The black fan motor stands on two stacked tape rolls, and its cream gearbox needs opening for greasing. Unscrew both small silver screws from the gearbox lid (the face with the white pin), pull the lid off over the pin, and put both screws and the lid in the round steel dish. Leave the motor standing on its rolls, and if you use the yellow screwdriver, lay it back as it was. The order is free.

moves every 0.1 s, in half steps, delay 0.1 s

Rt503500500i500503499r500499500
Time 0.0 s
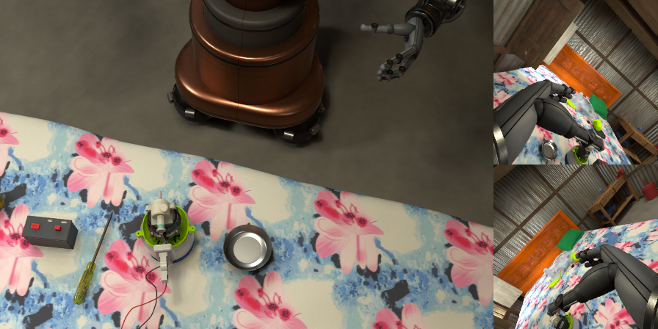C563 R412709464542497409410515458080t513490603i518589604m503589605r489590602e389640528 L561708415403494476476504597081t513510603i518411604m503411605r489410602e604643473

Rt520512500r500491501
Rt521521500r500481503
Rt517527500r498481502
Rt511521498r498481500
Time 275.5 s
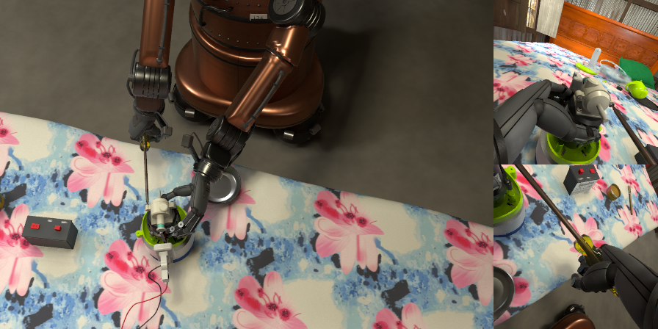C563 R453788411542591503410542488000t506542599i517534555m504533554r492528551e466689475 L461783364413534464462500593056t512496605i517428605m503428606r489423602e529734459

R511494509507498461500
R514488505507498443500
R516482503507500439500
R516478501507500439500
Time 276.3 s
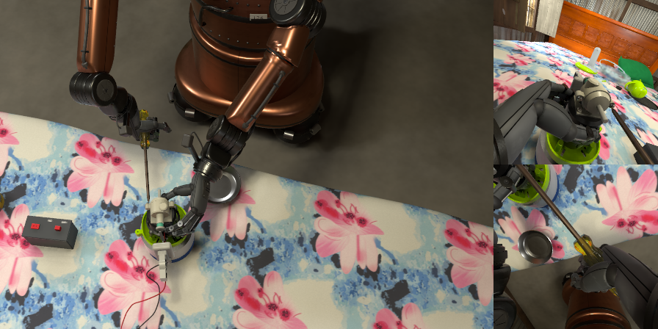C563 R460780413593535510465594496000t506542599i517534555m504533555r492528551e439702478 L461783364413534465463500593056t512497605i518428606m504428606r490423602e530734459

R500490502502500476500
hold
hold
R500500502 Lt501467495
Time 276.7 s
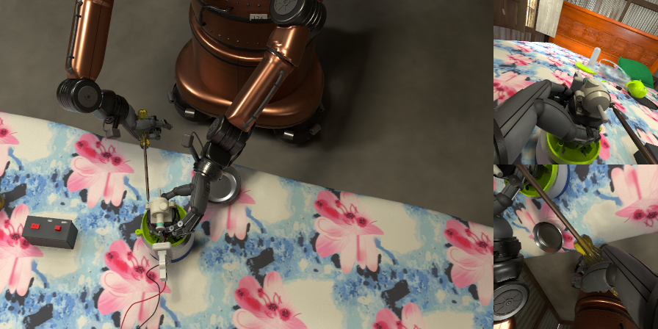C563 R461777413598519511481598497000t506542599i517534555m504533555r492528551e436714479 L461783364413534465463500593056t512497605i518429605m504428606r490423602e530734459

hold
hold
R498502500
R496502500
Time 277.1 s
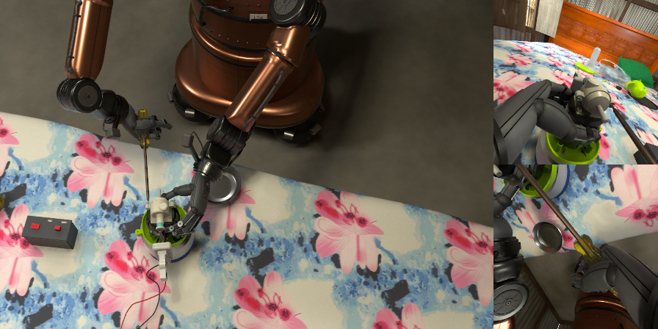C563 R461777413598519511481598497000t506542599i517534555m504533555r492528551e436713479 L461783364413534465463500593056t512497605i518429605m504428606r490423602e530734459

R496500500
hold
Lt502467495r500506501
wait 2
R502498500 Lr500505500
R504496502
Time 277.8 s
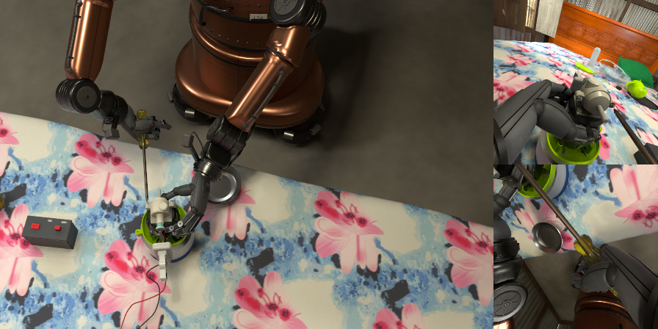C563 R460778413598519511481598497000t506542599i517534555m504533555r492528551e436714479 L461783364413534465463500593056t512497605i518429605m504428606r489424603e530734459

hold
R500498500
hold
hold
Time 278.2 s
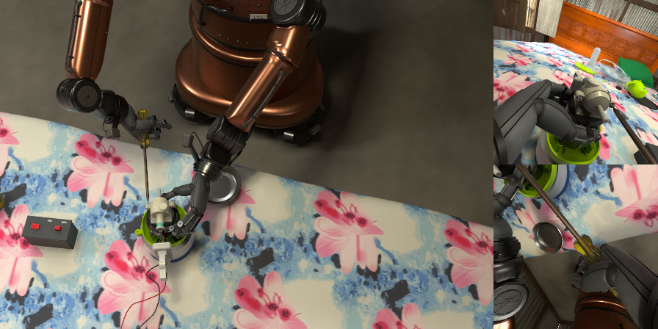C563 R461778413598519511481598497000t506542599i517534555m504533555r492528551e436713479 L461783364413534465463500593056t512497605i518429605m504428606r489424602e530734459

hold
R498500496
R497500494
R499500492 Lt503466495
R501498490
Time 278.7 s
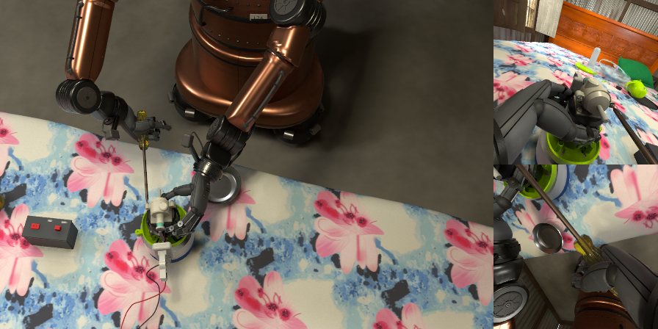C563 R460778412598519511481598497000t506542599i517534555m504533555r492528551e437716479 L461783364413534465463500593056t512497605i518429605m504428606r489424602e530734459

hold
R502498500500500502500
R502502502499500514500
R500510500497500528500 Lt499468494i500521497m500512498
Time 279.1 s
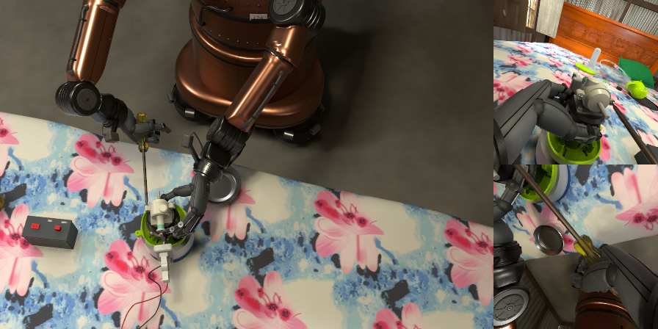C563 R460778411598520510481598497000t506542599i517534555m504533555r492528551e439720479 L461783363413534464462501593056t515496605i518427605m504427606r489423602e529734459

R496510500497498534500
R494510501497498536500
R498510498497500536500
R498506498499500536500
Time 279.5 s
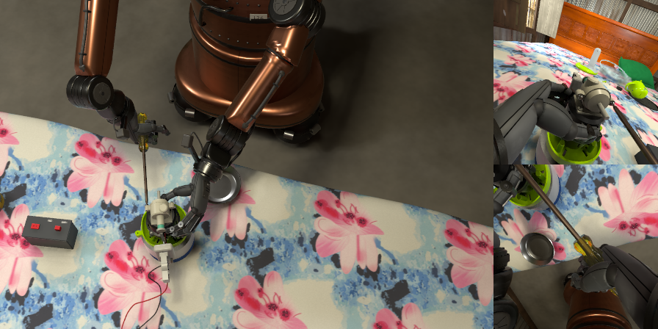C563 R459781411590542510459591493000t506542599i517534555m504533555r492528551e440704477 L461783364413534464462501593056t514496605i518427605m503427606r489423602e530734459

R492506497499498536500
R492508497497498536500
R496508496497500536500 Lt498468495
R494508497497500536500
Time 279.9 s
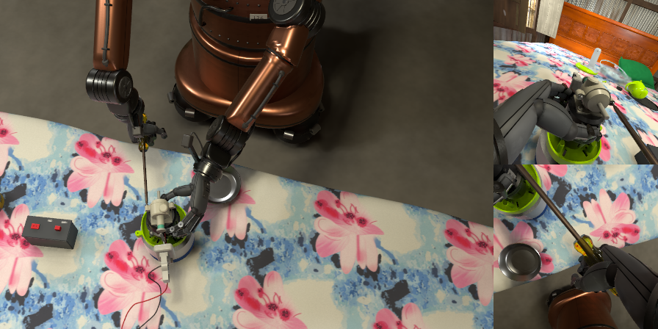C563 R457784411576564508436577491000t506542599i517534555m504533555r492528551e447695476 L461783363413534464462501593056t514496605i518427605m503427606r489423602e529734459

R490508497497498538500
R488504497499498538500
R492502497499500536500
R494502497499500534500
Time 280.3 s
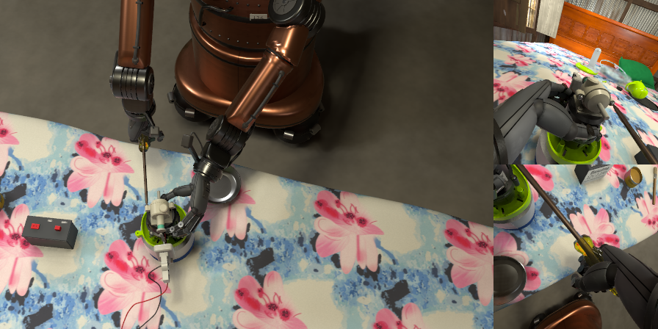C563 R454787410556583506418556489000t506542599i517534555m504533555r492528551e457691475 L461783363413534464462500592056t514496605i518427605m503427606r489423602e529734459

R494502497500498522500 Lt497468494r501505500
hold
R500498498
hold
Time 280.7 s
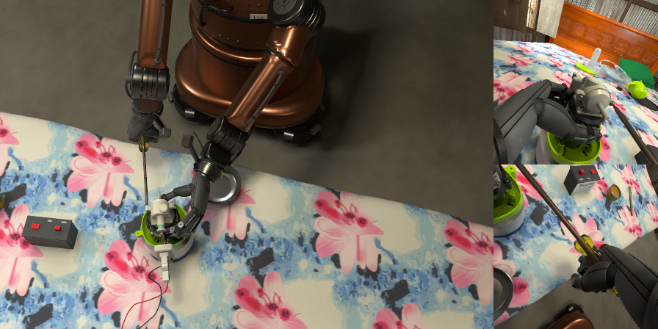C563 R452788410543590504410543488000t506542599i517534555m504533555r492528551e465690475 L461783363413534464462500592056t514496605i518427605m503427606r489423602e529734459

hold
hold
R501500508500500500500
R503498516502500496500
R509494513506500475500
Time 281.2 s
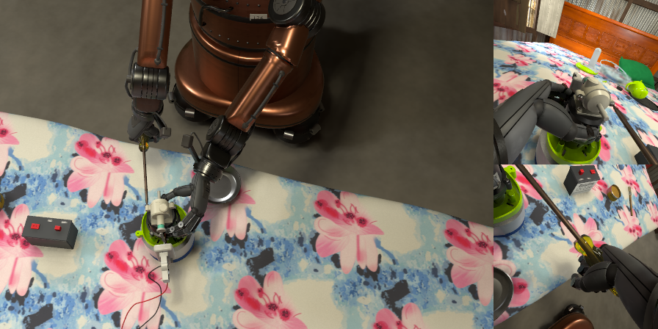C563 R452788411543590503410543488000t506542599i517534555m504533555r492528551e465689475 L461783364413534464462500593056t512496605i518428605m503427606r490423602e529734459

R515488509510500451500
R514484503509500441500
R516482501507500439500
R516482503506500437500
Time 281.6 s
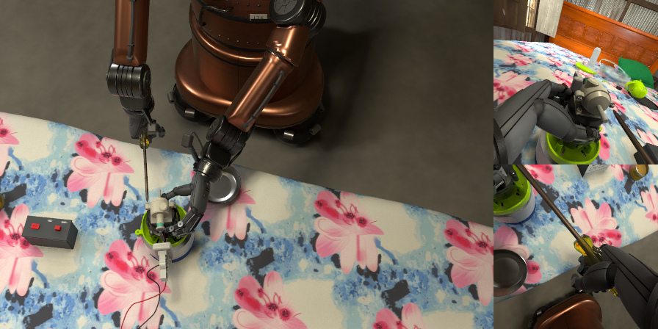C563 R456786413567574508427568491000t506542599i517534555m504533555r492528551e451691476 L461783364413534465463500593056t512496605i518428605m503428606r490423602e530734459

R510478503506500437500
R510476499506502437500
R508476499507502441500
R502486502503500464500
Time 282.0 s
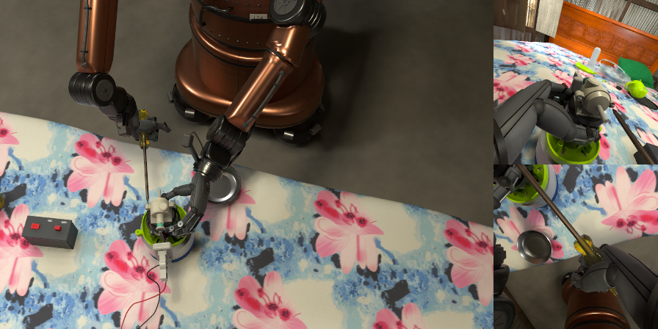C563 R460780413593535510465594496000t506542599i517534555m504533555r492528551e438705478 L461783364413534465463500593056t512496605i518428605m503428606r490423602e530734459

hold
R502498502500500498500
hold
R498500500 Lt501467495i499520498m500511498
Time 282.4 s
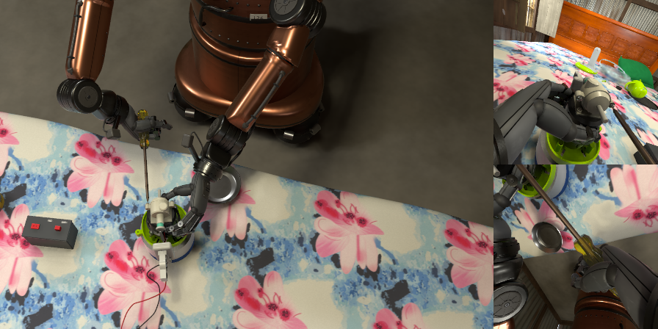C563 R461778413598519511481598498000t506542599i517534555m504533555r492528551e436714479 L461783364413534465463500593056t512497605i518428605m503428606r490423602e530734459

R498500498
R499500494
R501500492
R501500492
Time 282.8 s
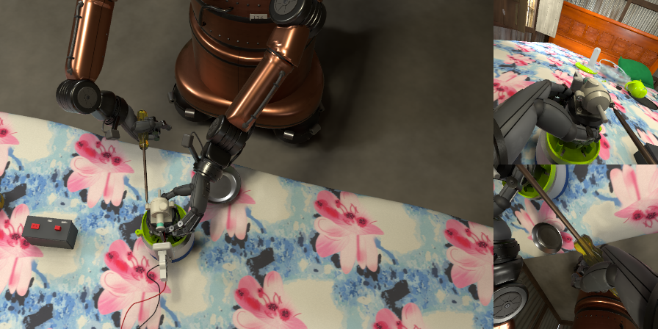C563 R460778412598519511481598497000t506542599i517534555m504533555r492528551e437716479 L461783364413534465463500593056t512496605i517428605m503428606r490423602e530734459

R499498492
R502498496500500502500
R502502502499500514500
R502506502499500528500
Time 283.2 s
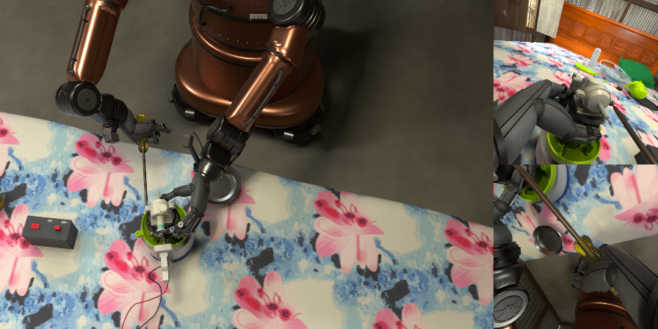C563 R460778411597520510480598497000t505542599i517534555m504533555r492528550e440723479 L461783363413534464462500592056t514496605i517427606m503427605r489423602e529734459

R498506502499498534500
R496508500499498536500
R494510499497498536500
R494510499497498536500
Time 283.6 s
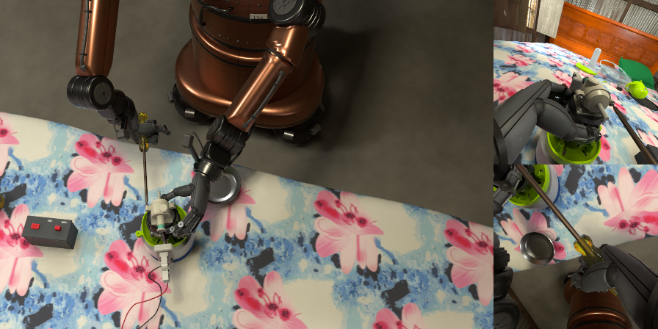C563 R460781411590542509459591495000t505542599i517534555m504533555r492528550e440704477 L461783363413534464462501592056t513496605i517427606m503427605r489423602e530734459

R492510497497498536500
R494508497497500536500
R494504499499500536500
R492504499499498536500
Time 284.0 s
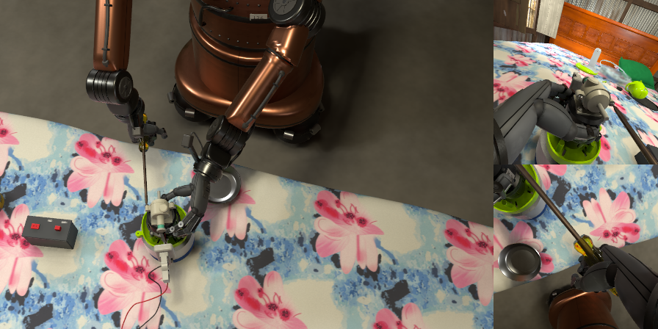C563 R457785411576564508436577492000t505542599i517534555m504533555r492528550e446696476 L461783363413534464462501592056t513496605i517427606m503427605r489423602e529734459

R490508497497498536500
R492508497497500536500
R492504497499500536500 Lt498468495m501512498
R490502497499498534500
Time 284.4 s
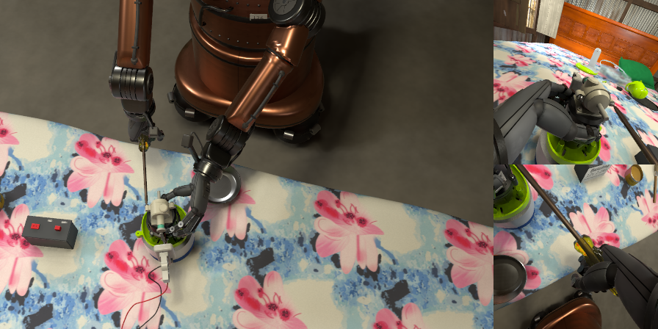C563 R454787411557582506419557490000t505542599i517534555m504533555r492528550e457691475 L461783363413534464462501592056t513496605i517427606m503427605r489423602e529734459

R492500499500498522500
R498498498
hold
hold
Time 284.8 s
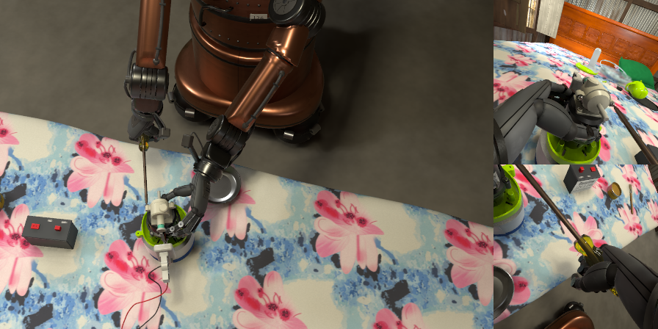C563 R452788410544590505411544489000t505542599i517534555m504533555r492528550e464690475 L461783363413534464462500592056t513496605i517427606m504427605r489423602e529734459

hold
R499496510
R501498516502500498500
R509498511504500476500
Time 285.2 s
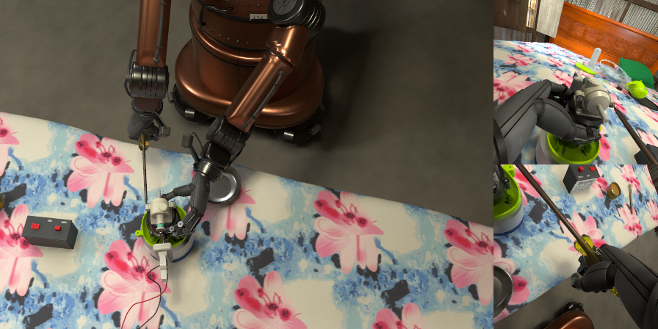C563 R452787412544590505411544489000t505542599i517534555m504533555r492528550e464689475 L461783364413534464462500593056t512496605i517428606m504427605r490423602e530734459

R515490507508500453500
R514482503509500441500
R516480501507500439500
R514484501505500439500
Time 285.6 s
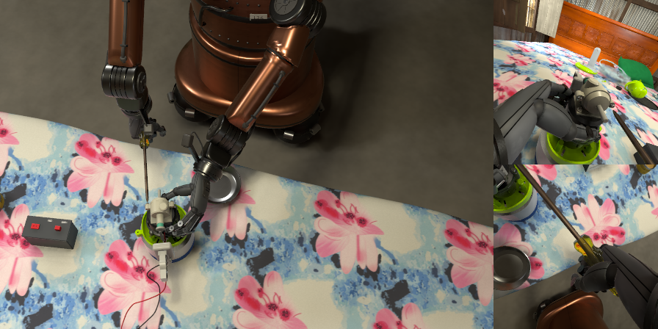C563 R457785413572569509431572493000t505542599i517534555m504533555r492528550e451691476 L461783364413534465463500593056t512496605i517428606m504427605r490423602e530734459

R510482501504500437500
R506476501506500437500
R508478501505502443500
R504486502503502466500
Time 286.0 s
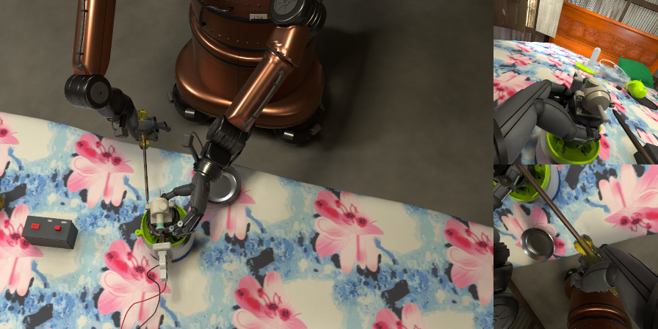C563 R460779413595530511470595497000t506542599i517534555m504533555r492528550e438706478 L461783364413534465463500593056t512496605i517428606m504427605r490423602e530734459

R500496502501500488500
Lt501467495i500520497
R500500500
R498498500
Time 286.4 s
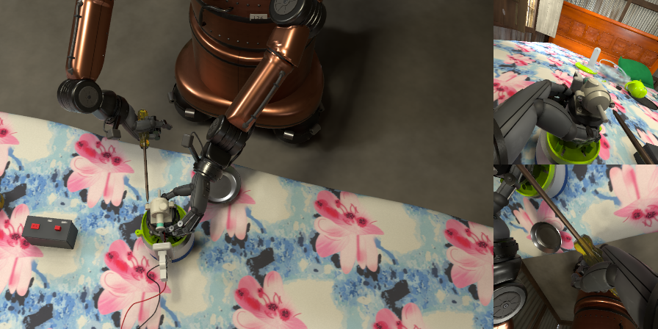C563 R461778413597520511480598498000t506542599i517534555m504533555r492528550e436714479 L461783364413534465463500593056t512496605i518428606m504428605r490423602e530734459

hold
R502494500
R504492500
hold
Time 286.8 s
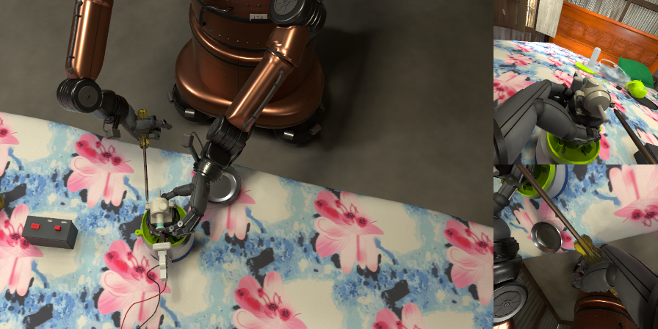C563 R461777413597520511480598498000t506542599i517534555m504533555r492528550e436714479 L461783364413534465463500593056t512496605i518428606m504428605r490423602e530734459

R500498502
hold
hold
R500500500 Lt502467494m500511498r500506500
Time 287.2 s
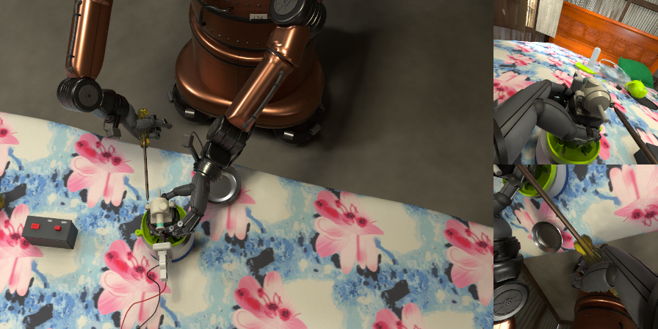C563 R461777413597520511480598498000t506542599i517534555m504533555r492528550e436712479 L461783364413534465463500593056t512496605i518428606m504428605r490423602e530734459

R498502500
hold
hold
hold
R502500498
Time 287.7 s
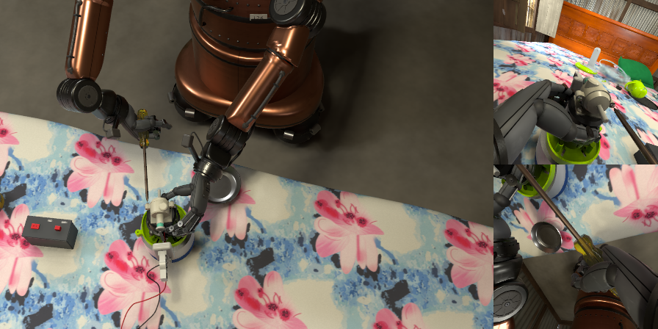C563 R461777413597520511480598498000t506542599i517534555m504533555r492528550e436713479 L461783364413534465463500593056t512497605i518428605m504428605r490424602e530734459

R504498496
R503498494
R501498492
R501498492 Lt503467495
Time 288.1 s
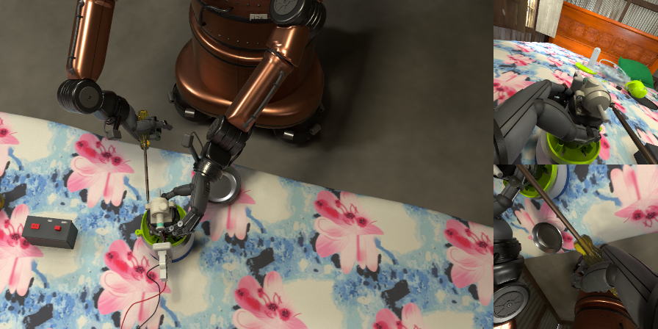C563 R461778412597520511480598498000t505542599i517534555m504533555r492528550e437715479 L461783364413534465463500593056t512496605i518428605m504428605r489424602e530734459

hold
R502502498499500506500
R498506500498498520500
R498506502499498532500
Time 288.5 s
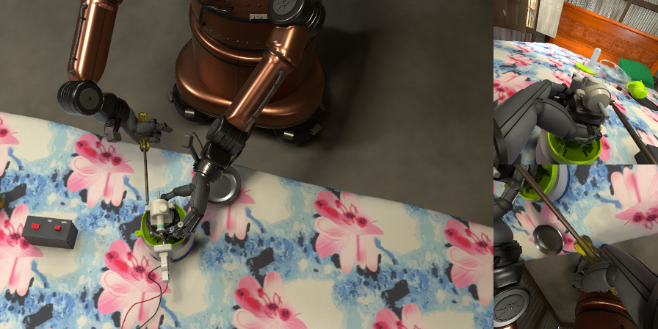C563 R461778411597522510478598497000t505542599i517534555m504533555r492528550e438717478 L461783363413534464462500593056t515496605i518427605m504427605r489424602e529734459

R496506500499498536500
R496508498499498536500 Lt499468495i499521497m500512498
R494512499497498536500
R494510499497498536500
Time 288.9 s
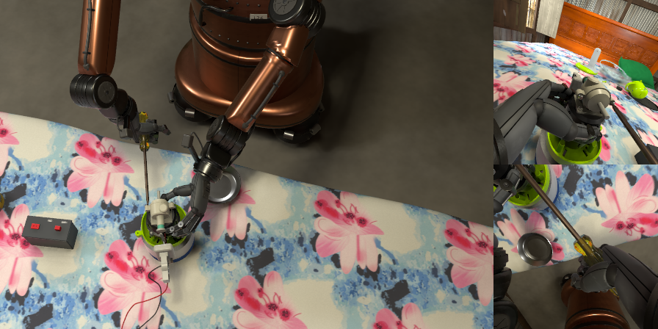C563 R460781411589545510455589495000t505542599i517534555m504533555r492528550e441703477 L461783363413534464462501593056t515496605i518427605m504427605r489424602e530734459

R494506499499498536500
R494504497499498534500
R492508497497498534500
R492508497497498536500 Lt498468494
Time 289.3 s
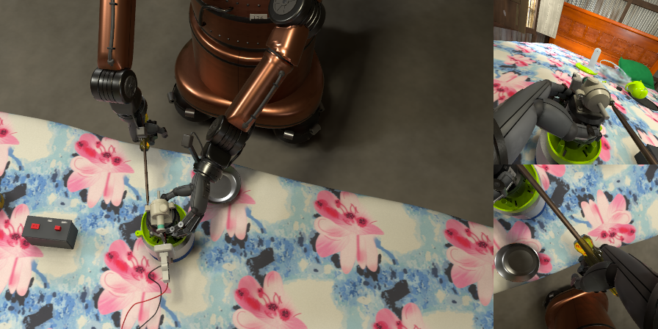C563 R457784411574567509434574492000t505542599i517534555m504533555r492528550e448695476 L461783363413534464462501593056t514496605i517427605m503427605r489424602e529734459

R494504497499500536500
R494504497499500536500
R490504497499498536500
R492502497501498528500t502502500i501502498m500501499r500504499
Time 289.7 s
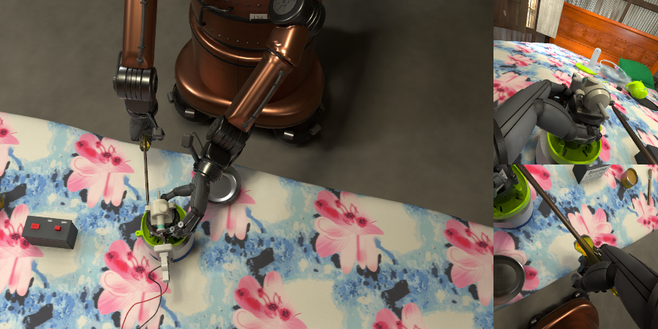C563 R455786411554584507417554491000t505542599i517534555m504533555r492528550e459691475 L461783363413534464462501593056t514496605i517427605m503427605r489424602e529734459

R496498496501498514500t505503498i501503497m501502498r500505499
R500498498t506501499r500505500
Rt506499499m501503495 Lt497468494
Rt505498500i501502495m501502494
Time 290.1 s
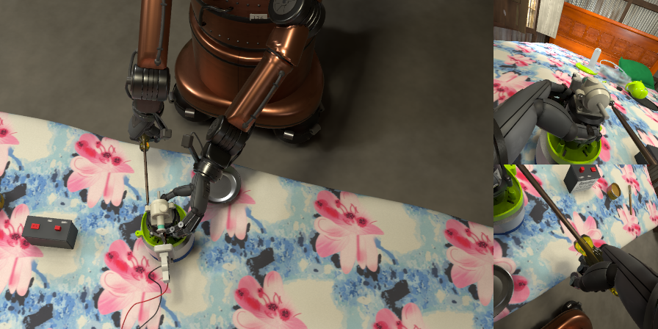C563 R453787411543590506410543490000t509543598i517534556m505534556r492529552e464691475 L461783363413534464462500593056t514496605i517427605m503427605r489424602e529734459

Rt505497499i501502494m500502493r499504497
hold
R500498504500500500500
R501498512t506506500i499502497m499500498r500503496
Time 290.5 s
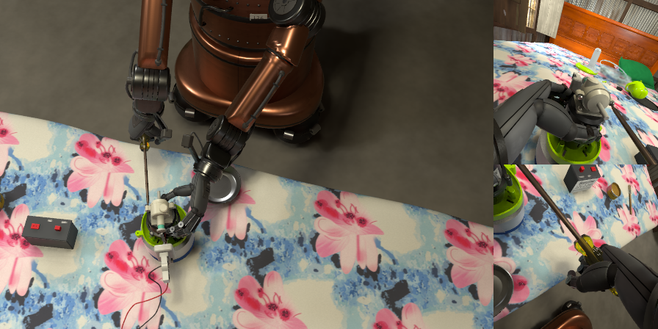C563 R453787411543590507410543490000t515540597i518534555m505534555r492529552e464691475 L461783363413534464462500593056t514496605i517427605m503427605r489424602e530734459

R503496514503498488500t505506501i499503496m499501497
R509492507505498463500t504505501i499503495m499502495r500503496
R514488503505500445500t503504500i499502494m500502494
R516484501505500439500t504503498i500501493m501502493
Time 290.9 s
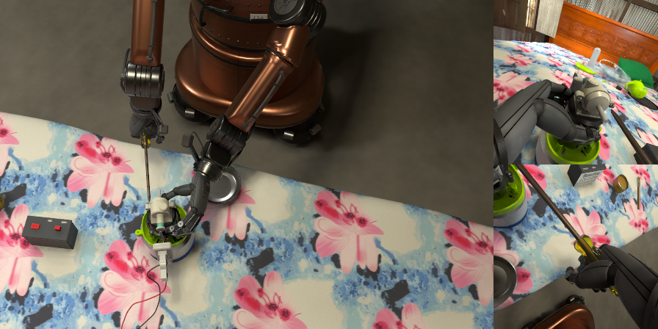C563 R454787413554584508417554490000t520544598i517535556m504533556r492529551e458689475 L461783364413534465463500593056t511496604i517428605m503428605r489423602e530734459

R516482501504500437500t505501498i501501493
R512478501506500437500
R510478501504500437500
R506478501504500437500
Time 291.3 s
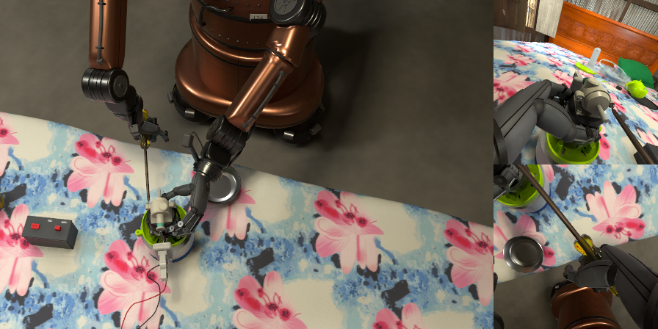C563 R459782413585551511450586494000t525545597i517534555m505533555r492528550e441698477 L461783364413534465463500593056t511496604i517428605m503428605r489423602e530734459

R502482502504500453500
R502490502502502478500
hold
hold
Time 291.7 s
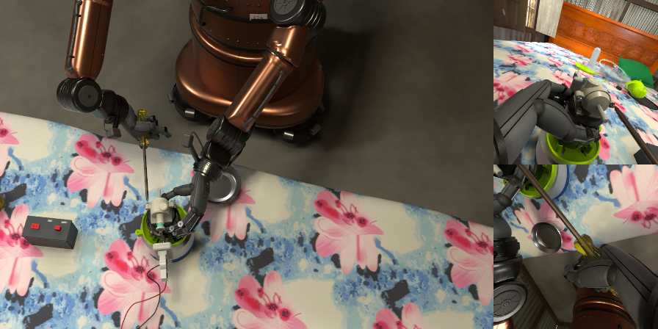C563 R461777413597520512480598497000t525544597i517534555m505533555r492528550e436713479 L461783364413534465463500593056t511496604i517428605m503428605r489423602e530734459

hold
Lt501467495i500520498m500511498
hold
R502500500
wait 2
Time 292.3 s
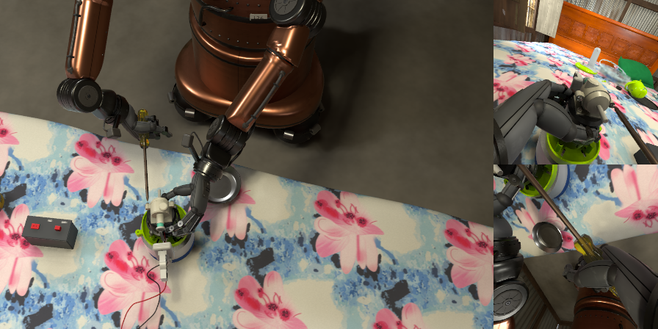C563 R461777413597520511481598497000t525544597i517534555m505533555r492528550e436713479 L461783364413534465463500593056t512496604i518428605m503428605r489423602e530734459

R500500500
hold
hold
R498500504
R499502506
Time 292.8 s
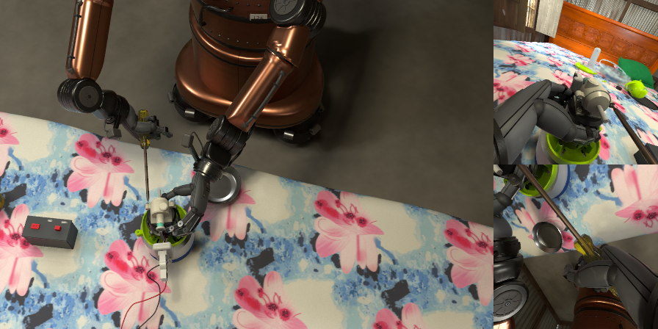C563 R461778413597520511481598497000t525544597i517534555m505533555r492528550e436714479 L461783364413534465463500593056t512497604i518428605m503428605r489424602e530734459

hold
Lt502467495
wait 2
R502498498
R504498496
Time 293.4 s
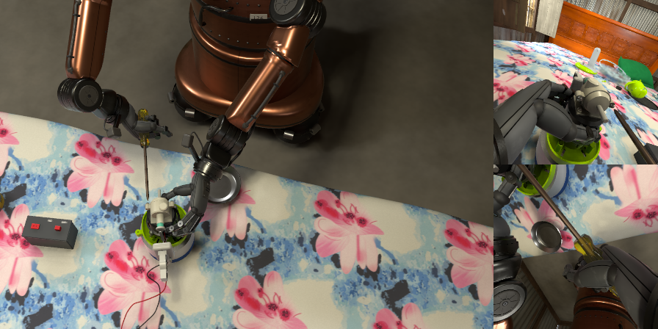C563 R461778414597520511481598497000t525544597i517534555m505533555r492528550e435712479 L461783364413534465463500593056t512497604i518428605m503428605r489424602e530734459

R503498492
R501498490
R499498490
R501498492
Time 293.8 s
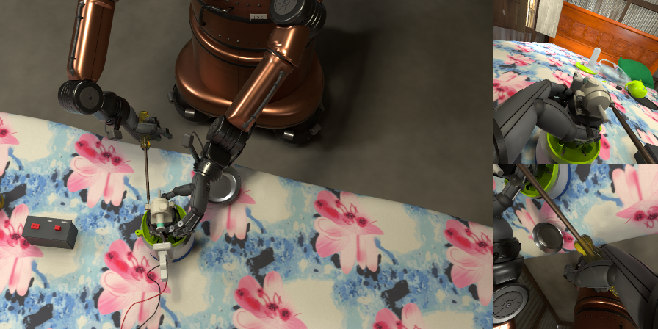C563 R461778412597520511481598497000t525544597i517534555m505533555r492528550e438716479 L461783364413534465462500593056t512496605i518428606m503428605r489424602e530734459

R498502498499498508500
R498506502498498522500
R500506500499500530500
R498508500499500534500
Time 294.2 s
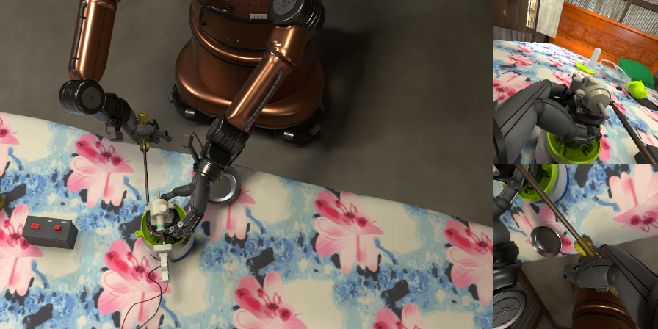C563 R461779411596527511473596495000t525544597i517533555m505533555r492528550e438713478 L461783363413534464462500593056t514496605i517427606m503427605r489424602e529734459

R494508501499498536500
R494510499497498536500
R492510497497498536500
R492506499499498536500
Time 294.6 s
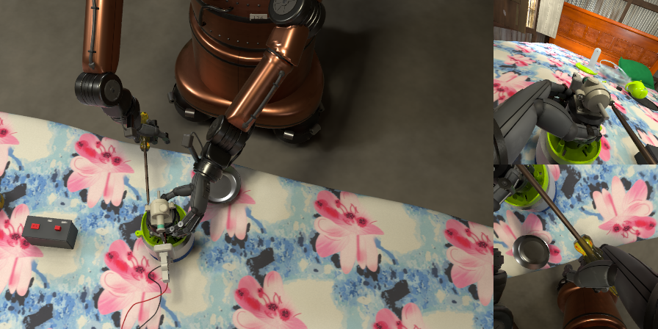C563 R459782411586551510450586493000t525544597i517533555m505533555r492528550e442700477 L461783364413534464462501593056t514496605i517427606m503427605r489424602e530734459

R494506499499500536500
R494508497497500536500
R490506497499498536500
R490506497499498536500 Lt498468495i500522497
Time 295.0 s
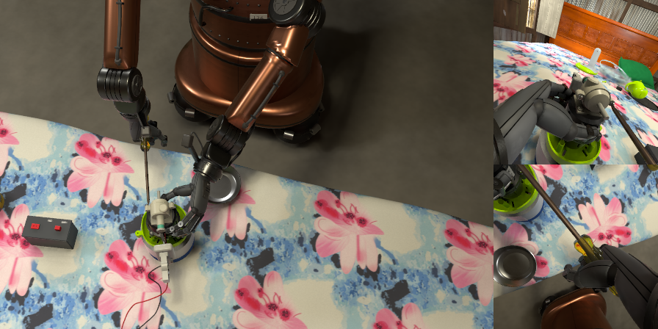C563 R457785411569572508429570491000t525544597i517533555m505533555r492528550e450693476 L461783364413534464462501593056t514496605i517427606m503427605r489424602e530734459

R490504497499498536500
R492504497499500536500
R494504497499500528500
R496502496499498514500
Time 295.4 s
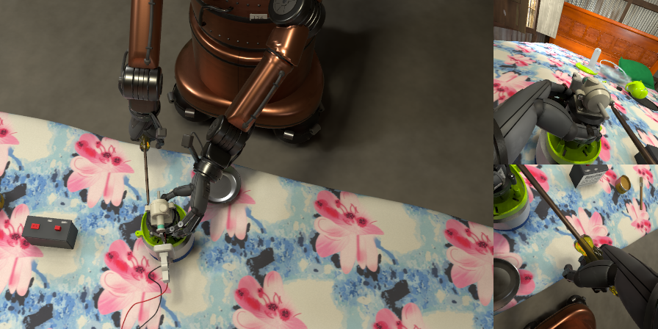C563 R454787411548587507413549490000t525544597i517533555m505533555r492528550e461691475 L461783363413534464462500593056t514496605i518427606m503427605r489424602e529734459

hold
hold
hold
R499496512
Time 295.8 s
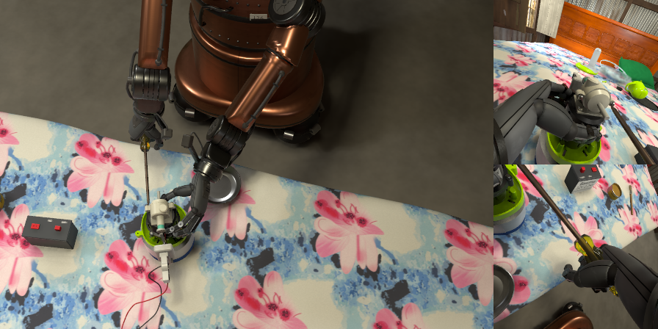C563 R453788411543590506411543489000t526544597i517533555m505533555r492528550e464691475 L461783363413534464462500592056t514496605i518427606m503427605r489424602e529734459

R500496520504500498500
R507494515506500475500
R513490509508498451500
R512484503507498441500
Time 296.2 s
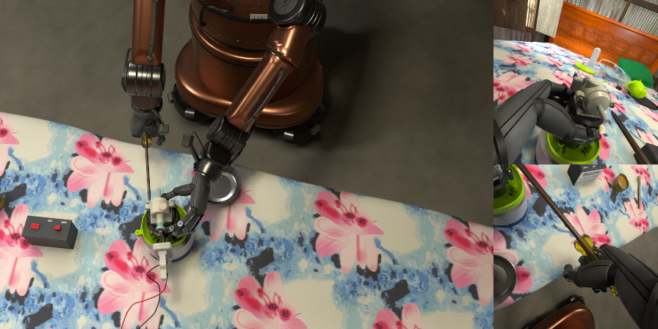C563 R455787414554584508417554490000t526544597i517533555m505533555r492528550e461688475 L461783364413534465463500593056t512496605i518428606m503428605r489424602e530734459

R516480501507500439500
R514480501507500439500
R510478501506500437500
R506476501506500437500
